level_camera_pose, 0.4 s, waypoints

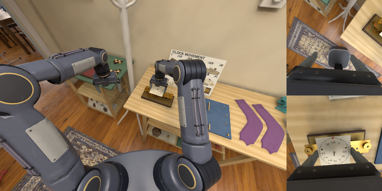R 114 638 567, 0 100 0, 92 0 -39, 103. L -200 486 426, 0 100 0, 99 0 11, 110. Base. Camera 736, 0 78 62, 100 0 0
R528659392500600500592500461103 L450622357500600500599500511110 B500500500

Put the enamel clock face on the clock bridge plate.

R529661392500600500592500460093 L450622356500600500599500511110
